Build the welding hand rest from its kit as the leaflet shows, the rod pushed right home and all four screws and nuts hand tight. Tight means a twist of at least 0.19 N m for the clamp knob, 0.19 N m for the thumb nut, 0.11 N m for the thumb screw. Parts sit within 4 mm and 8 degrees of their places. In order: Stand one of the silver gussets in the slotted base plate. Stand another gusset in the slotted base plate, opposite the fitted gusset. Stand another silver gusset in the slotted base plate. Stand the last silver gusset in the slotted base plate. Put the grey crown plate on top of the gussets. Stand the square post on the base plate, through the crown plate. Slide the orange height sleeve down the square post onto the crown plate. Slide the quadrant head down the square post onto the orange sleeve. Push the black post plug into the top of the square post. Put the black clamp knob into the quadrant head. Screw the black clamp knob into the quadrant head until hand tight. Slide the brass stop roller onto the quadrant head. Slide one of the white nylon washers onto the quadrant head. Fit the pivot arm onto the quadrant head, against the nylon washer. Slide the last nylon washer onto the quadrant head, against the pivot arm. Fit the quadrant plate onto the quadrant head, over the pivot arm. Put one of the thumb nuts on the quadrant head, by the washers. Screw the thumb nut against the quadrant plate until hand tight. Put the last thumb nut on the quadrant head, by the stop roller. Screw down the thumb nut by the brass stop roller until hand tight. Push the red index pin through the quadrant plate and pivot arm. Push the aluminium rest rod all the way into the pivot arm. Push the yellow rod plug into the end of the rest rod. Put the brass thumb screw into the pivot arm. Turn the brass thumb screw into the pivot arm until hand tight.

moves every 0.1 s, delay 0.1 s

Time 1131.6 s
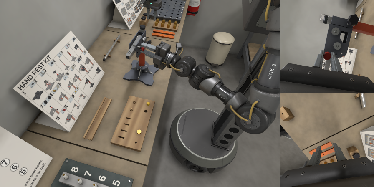C550 R517655546500600500413500549040e566549555 L500623423417498556498600501023e597628334

L496501501
L495500501
L494500502
L494500502
L494501501500500500500
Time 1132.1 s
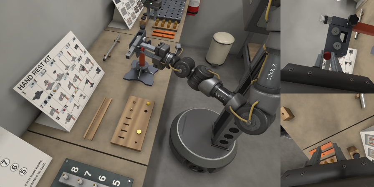C550 R517655546500600500413500549040e566549555 L499623423418498558498600501023e595627333

hold
hold
hold
hold
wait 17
R491491486499500501460
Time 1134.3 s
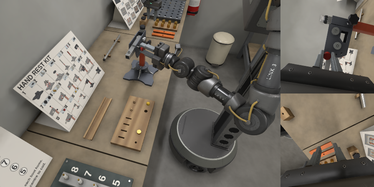C550 R517654546500600500413500549040e566549555 L499623423419497558497600501023e595627333

R484481471498499503500 L497501501
R479473459497499504500 L498501501
R481473458497498503500
R482475459497498503500
R481476461497498503500
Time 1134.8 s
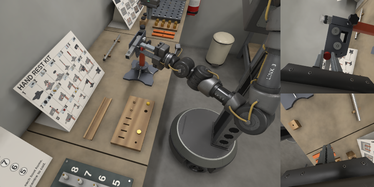C550 R511646533496600497412498548000e563544552 L499623423419497558497600501023e595627333

R482478461496499503500 L498500501
R481477460496499502500
R482477459496499502500
R483476459497498502500
R483475459497498503500
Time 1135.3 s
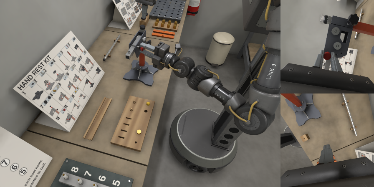C550 R502634513492599491411497546000e558538544 L499623423418498558498600501023e595627333

R483474458496498503500
R484474457496498502500
R485474457496498502500
R485477458496499502500
R484482458496499502500
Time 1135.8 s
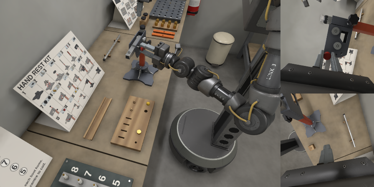C550 R495621492488598485410495543000e553532533 L499623423418498558498600501023e595627333

R484488456496498502500
R485493455496498502500
R487496455495498502500
R488497456495499501500
R489498458496499501500
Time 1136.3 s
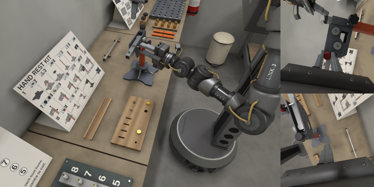C550 R488615471485596478409496541000e549532519 L499623423419498558498600501023e595627333

R490499458496498501500
R492501460495498502500
R494504462495498502500
R497509466495498501500
R498512468496498500500
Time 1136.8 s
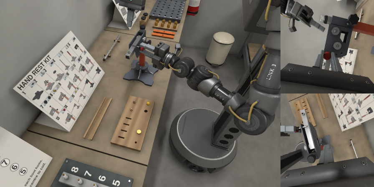C550 R484615451484594470408497539000e546535504 L499623423419498558498600501023e595627333

R499514472496498500500
R499513476495498501500
R501513482495499501500
R502511486496499500500
R502508491497499500500
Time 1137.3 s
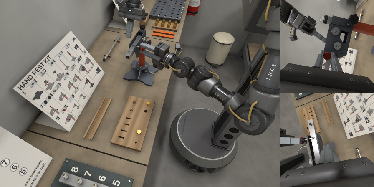C550 R484621438485592463407499536000e546541497 L499623423419498558498600501023e595627333

hold
hold
hold
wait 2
R498501501
hold
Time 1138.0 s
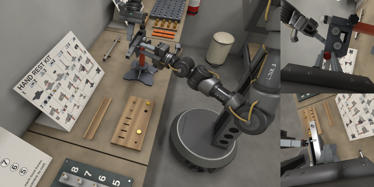C550 R485623435485591460407500536000e546543496 L499623423419498558498600501023e595627333

hold
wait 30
R500500500
R501500500
R502500499
R502501499
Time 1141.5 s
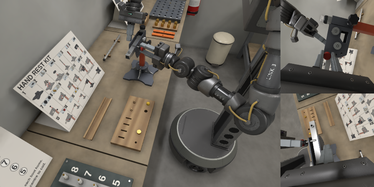C550 R485623435485591460407500536000e546543496 L499623423419498558498600501023e595627333

R502501499
R502501499
R502500499
R502500500
hold
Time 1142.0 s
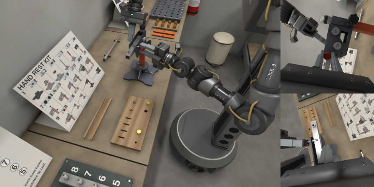C550 R486623435485591460407500536000e546543497 L499623423419498558498600501023e595627333

R500501500
hold
hold
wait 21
R500500500 L497501501
L496501502
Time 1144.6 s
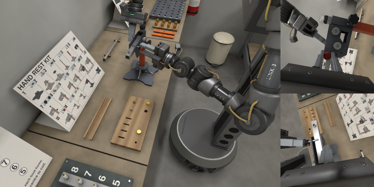C550 R487623435485591460407500536000e546543498 L499623423419498558498600501023e595627333

R500500500
R501500500 L495501503
hold
hold
L497501502
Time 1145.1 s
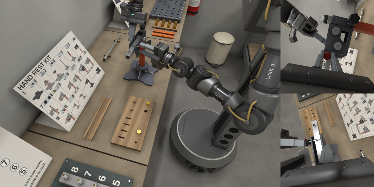C550 R487623434485591461407500536000e546543498 L498623423418497558497600501023e594627334

hold
hold
hold
hold
hold
hold
hold
hold
hold
hold
hold
hold
hold
hold
hold
R501501499
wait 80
R502501499 L497501502
L496501502
R503501499
R503501498 L496501502
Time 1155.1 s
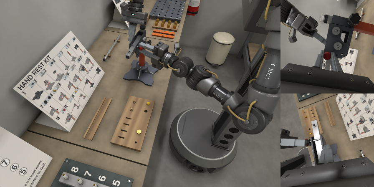C550 R487623435484591461407499536000e546543498 L498623423419497558497600501023e594628334

R504501498
hold
R505500498 L497501501
hold
hold
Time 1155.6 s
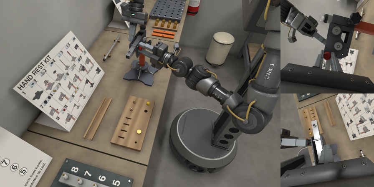C550 R487623435484591461407499536000e546543499 L497623423419497558497600501023e594628334

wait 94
R503501499 L497501501
hold
R503501498 L497502501
R504501498 L497502501
L497501501
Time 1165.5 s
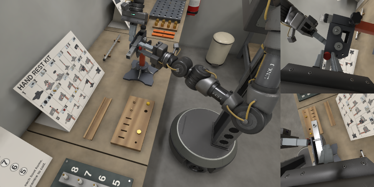C550 R487623434484591461407499536000e546543499 L497623424419497558497600501023e593628334

L496501502499500499500
hold
hold
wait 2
R505500498 L496501502
hold
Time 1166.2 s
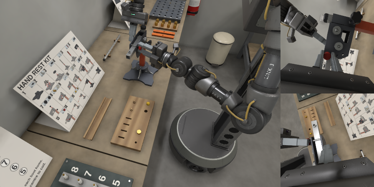C550 R487623434484591461407499536000e546543499 L497623424419497558497600500023e593628334

L495501502
R506501497
L494501501
hold
hold
hold
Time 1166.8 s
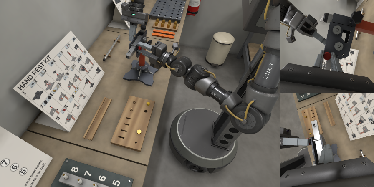C550 R487623435483590461407498537000e546543500 L496623424419498558497600500023e592627334

R505501497 L497501501
R504501498 L498501501
R503501498 L499501501
R501501499 L500501500
R500501500
R499501500 L501501500500500499514
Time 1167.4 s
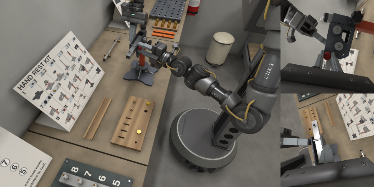C550 R487623434484591461407499536000e546543499 L496623424419498558497600500023e593628334

R497501501 L501501500500500500513
R496500501
hold
hold
hold
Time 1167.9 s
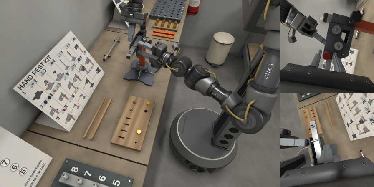C550 R486624435485591460407500536000e546543498 L497623424419498558498600500036e593628334

hold
hold
R501500499
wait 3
R495495503 L505500498
R490490508 L510500496
R487485517502501500500 L514500495
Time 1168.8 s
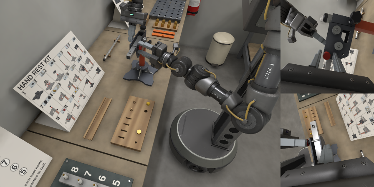C550 R486623435485591460407500536000e546543497 L497623423419498558498600500036e593628334

R490484524503502500500 L514499496500501500509
R494486532504503500500 L515491500502505500500
R498491537504502499500 L514481506504509500500
R502496542504502499500 L513475511505511500500
R506499544504502499500 L512474514504511500500
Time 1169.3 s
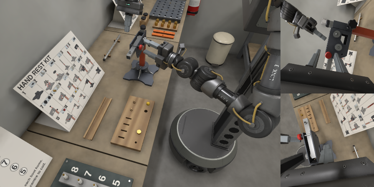C550 R482617447484592465408498538000e546537501 L504620423422496562498600503045e596625329

R508501547504503499500 L512475516504512501500
R509502547504502499540 L512475519503512501500
R510505548504502498500 L512475522503512501500
R511509548504502498500 L511475526502513500500
R512516547504502498500 L511475530502514500500
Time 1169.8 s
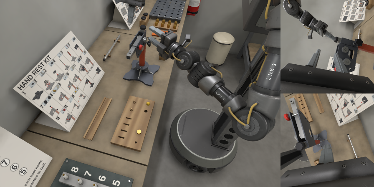C550 R485617469485595472409497541002e548534518 L510608431435492576498600509045e587622325

R514523546505502498500 L512476533501514501500
R516528546505502498500 L513478534500514501500
R517529546504502498500 L513480534499514501500
R516528544504501498500 L512482533498514500500
R516529543504501498500 L511484533497514501500
